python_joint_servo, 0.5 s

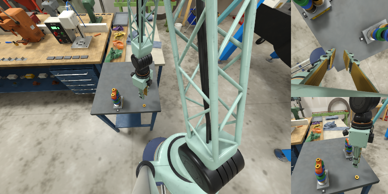R joints -25 33 141 -9 7 -20, 467 196 125, -1 -2 -100, 80 -60 1, 34. Torso joints 260. Camera 47 207 793, 51 -3 -86, -5 -100 0
arm.servo_j([-0.435, 0.581, 2.463, -0.149, 0.118, -0.350])
arm.gripper.move(0.034)
torso.move(0.260)

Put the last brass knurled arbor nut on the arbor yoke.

arm.servo_j([-0.459, 0.627, 2.506, -0.489, 0.035, -0.171])
arm.gripper.move(0.033)
